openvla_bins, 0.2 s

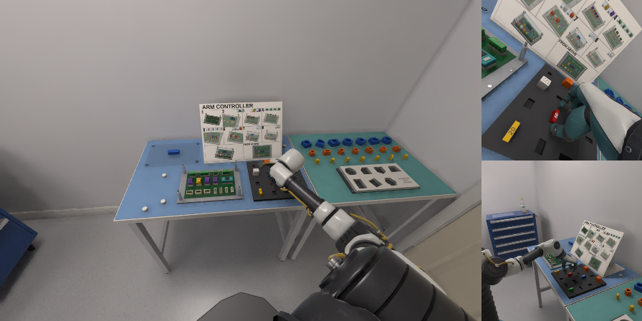R 147 76 862, -3 74 68, -10 -68 73, 25, tips 15 19 125, 16 74 125, 6 43 74, -10 40 66, -21 39 59. Base. Head -36 40. Camera 687, 3 -74 -68

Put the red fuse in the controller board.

128 132 131 128 128 128 66 128 128 128 128 128 128 128 128 128 128 128 128 128 128 128 128 128 128 128 128
